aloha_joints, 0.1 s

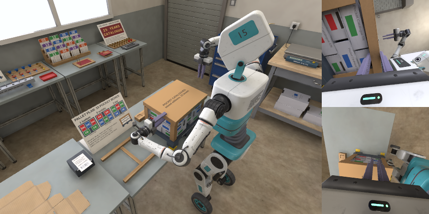R joints 137 31 -119 105 -52 81 145, 403 -136 387, 0 0 -100, -100 -9 0, 15. L joints -8 52 12 84 -37 98 -5, 352 311 281, 7 -100 1, -5 0 100, 34. Torso joints 384. Base. Camera -297 962 1122, 56 -53 -64, -69 -72 0
[-0.137, 0.910, 0.216, 1.466, -0.650, 1.712, -0.080, 0.26, 2.389, 0.548, -2.071, 1.837, -0.911, 1.415, 2.533, 0.12, 0.384, 0.000, 0.000, 0.000]

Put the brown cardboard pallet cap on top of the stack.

[-0.116, 0.899, 0.193, 1.438, -0.659, 1.720, -0.098, 0.00, 2.389, 0.548, -2.071, 1.837, -0.911, 1.415, 2.533, 0.12, 0.384, 0.000, 0.000, 0.000]
